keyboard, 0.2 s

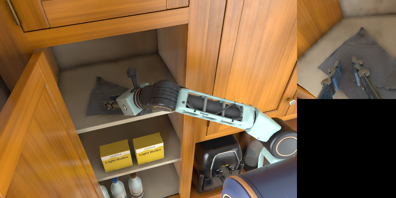R -169 492 588, -67 49 56, 65 1 76, 27. Camera 2070, -5 64 77, 100 7 0

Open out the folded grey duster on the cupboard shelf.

-
